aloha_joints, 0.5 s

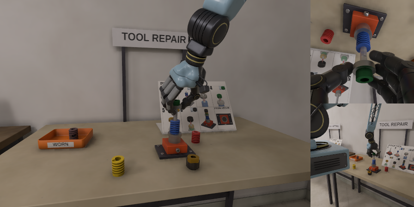R joints -3 49 33 115 -123 22 21, 692 357 1011, 44 26 -86, -46 89 3, 39, tips 0 -29 175, 30 22 176, 0 33 179, -30 22 177. Torso joints 690. Camera 90 371 1124, 98 11 -18, 11 -99 1
[-0.045, 0.860, 0.576, 2.010, -2.142, 0.379, 0.366, 0.26, 0.000, -0.029, 0.175, 0.030, 0.022, 0.176, 0.000, 0.033, 0.179, -0.030, 0.022, 0.177, 0.690]

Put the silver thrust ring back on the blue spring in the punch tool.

[-0.033, 0.904, 0.589, 1.999, -2.186, 0.405, 0.386, 0.16, 0.000, -0.020, 0.173, 0.030, 0.022, 0.176, 0.000, 0.019, 0.175, -0.030, 0.022, 0.177, 0.690]
